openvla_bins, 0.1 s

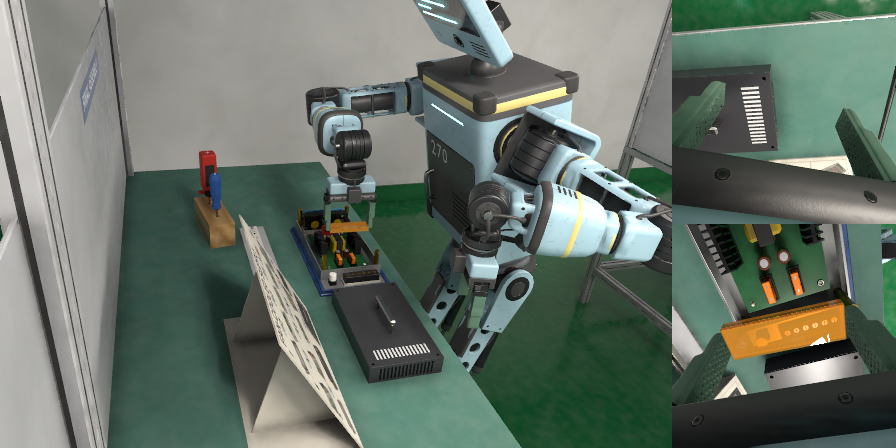R 31 -1 1426, -4 88 47, 98 -6 21, 96. L 250 153 1080, -7 89 46, -2 46 -89, 96. Base. Camera 806, 6 -88 -46

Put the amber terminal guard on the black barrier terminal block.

135 140 122 129 125 126 200 128 128 128 128 128 128 223 128 128 128
